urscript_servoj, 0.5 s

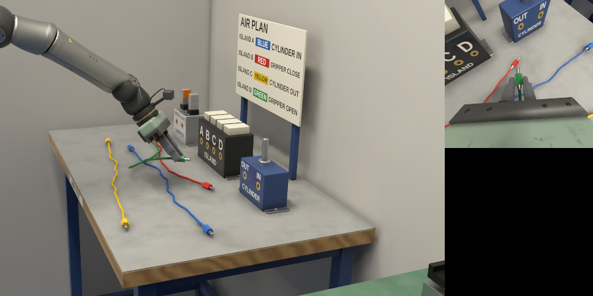R joints 24 40 29 90 -69 36 76, 725 -111 96, 53 -32 -78, -51 -86 1, 16. Torso joints 482. Camera 215 -1572 626, 38 87 -31, 92 -39 3
servoj([0.4188, 0.6966, 0.5128, 1.5687, -1.2062, 0.6272, 1.3335])
rq_move(217)
set_torso([0.482])

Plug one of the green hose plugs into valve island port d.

servoj([0.4900, 0.8271, 0.6677, 1.4641, -1.1845, 0.5149, 0.9240])
rq_move(255)
set_torso([0.481])
